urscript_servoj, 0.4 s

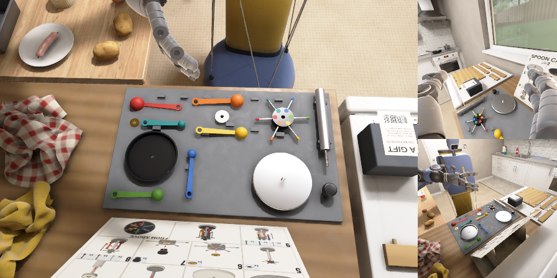R joints 73 56 -49 128 -36 1 -160, 702 -25 1205, 40 91 -14, 88 -42 -20, 149, tips 0 -87 177, 15 85 178, -15 85 178. Torso joints 530. Base. Camera 1039 47 1555, -37 -12 -92, -21 98 -5
servoj([1.2788, 0.9845, -0.8506, 2.2425, -0.6230, 0.0157, -2.7879])
rq_move(5)
set_thumb([0.000, -0.087, 0.177])
set_index([0.015, 0.085, 0.178])
set_middle([-0.015, 0.085, 0.178])
set_torso([0.530])
set_base([0.000, 0.000, 0.0000])

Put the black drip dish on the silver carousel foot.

servoj([1.2862, 0.9128, -0.8497, 1.9748, -0.7137, 0.5112, -2.5864])
rq_move(12)
set_thumb([0.000, -0.086, 0.176])
set_index([0.015, 0.084, 0.178])
set_middle([-0.015, 0.084, 0.178])
set_base([0.000, 0.000, -0.0001])
